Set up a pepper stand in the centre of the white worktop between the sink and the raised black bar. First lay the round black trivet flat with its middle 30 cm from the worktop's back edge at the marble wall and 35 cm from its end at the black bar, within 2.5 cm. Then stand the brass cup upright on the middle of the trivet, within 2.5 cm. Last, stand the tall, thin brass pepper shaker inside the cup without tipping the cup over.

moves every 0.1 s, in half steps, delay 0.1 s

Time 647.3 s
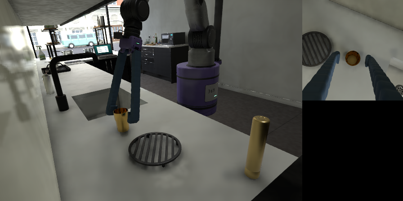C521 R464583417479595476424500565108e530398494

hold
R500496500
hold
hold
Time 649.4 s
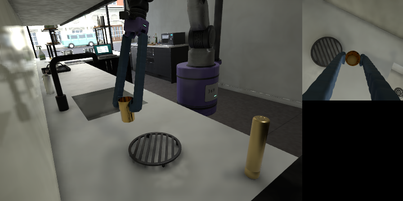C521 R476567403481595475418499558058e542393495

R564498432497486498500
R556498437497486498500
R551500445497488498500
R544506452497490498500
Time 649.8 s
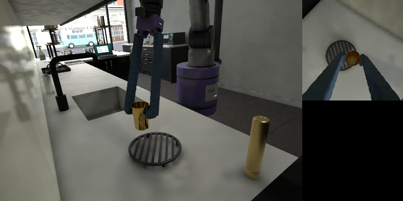C521 R488567389483595473413499550058e545395489

R535510461498492499500
R527516470498494499500
R517520482
R507516493
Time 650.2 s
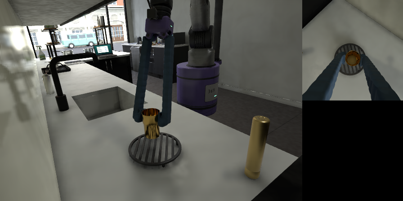C521 R496570380485595472411499545058e547398483

R501504498498498499500
hold
hold
hold
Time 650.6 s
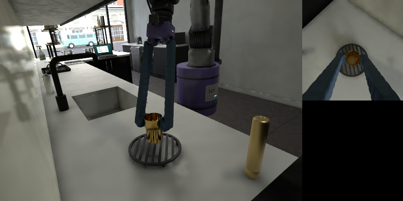C521 R496573379486595471410500544058e546399482

R500504500
R501512498
R499516497
R498512499
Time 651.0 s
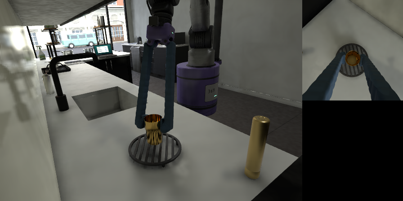C521 R497576379486595471410500544058e546401480

R499508502
R499506502
hold
hold
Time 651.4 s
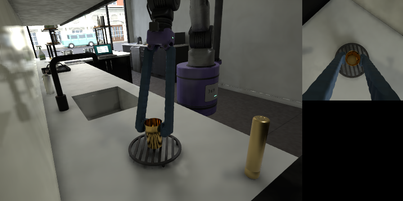C521 R496578378486595471410500544058e545402479

hold
R501496503500500500540
R500496500500500500540
R500496500500500500540
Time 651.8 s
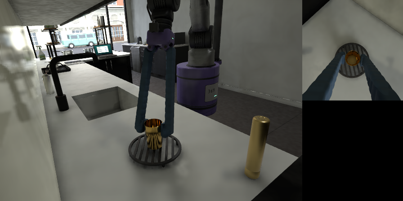C521 R496578379486595471410500544072e545401479

R499496502500500500523
hold
hold
R502494501
R502474501
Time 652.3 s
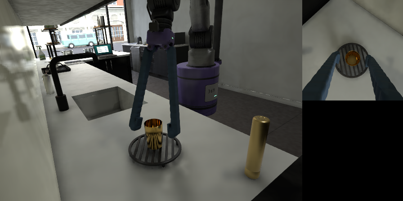C521 R496578378486595471410500544108e545401479

R499450502
R499432502
R500422500
R509408497
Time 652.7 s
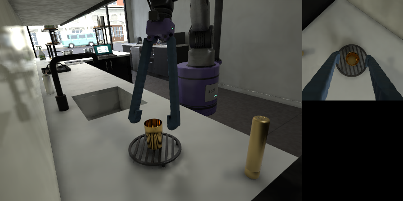C521 R496569378486595471410500544108e547398483

R520402492500498500500
R541414482500492500500
R563436470498490499500
R580462462498488499500
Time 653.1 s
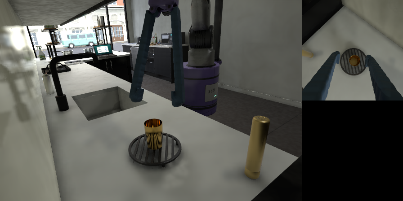C521 R503548375487595470408500540108e555391492

R590480459498484499500
R592490455498484499500
R592494455498484499500
R594494456498484499500
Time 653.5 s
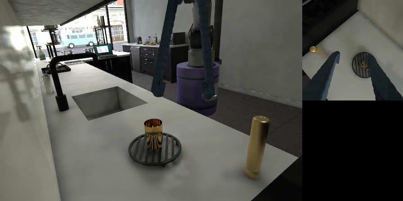C521 R523544365489594468405499530108e563391489

R594494456497486498500
R590494459497486498500
R584494460498486496500
R575496463498488496500
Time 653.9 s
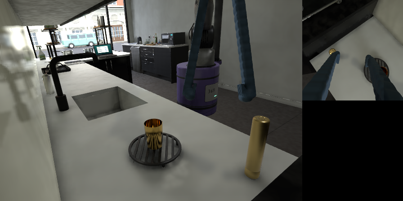C521 R541544357491594467402498521108e568392485

R566498469498488496500
R557498475497490498500
R548502479497492498500
R536508485499494497500
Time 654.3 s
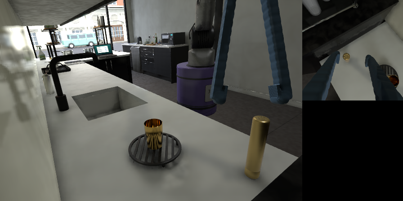C521 R557544348495594466401499513108e574395480

R524510489499496497500
R511504495
R503498499
hold
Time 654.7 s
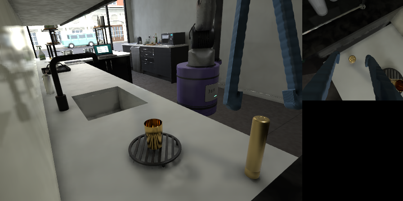C521 R562547346496594466401500510108e575396478

R499496502
hold
hold
hold
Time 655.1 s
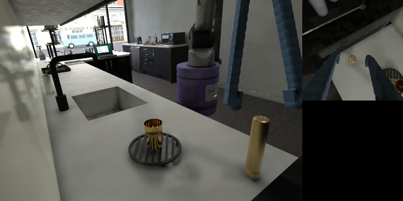C521 R562547346496594465401500510108e575396479

R498496503
R498494503
hold
hold
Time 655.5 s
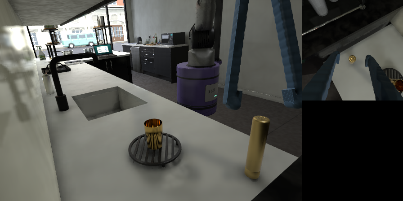C521 R562546346497594465401500510108e575396479

hold
R500514500500500500472
R499532497
R499542497
R500542500
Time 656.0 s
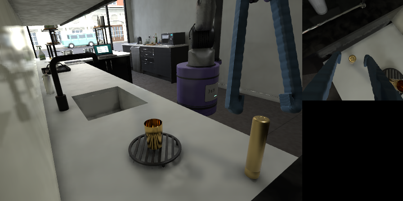C521 R562550346497594465401500510084e575397477

R500536500
R498530499
R499524502
R499518504
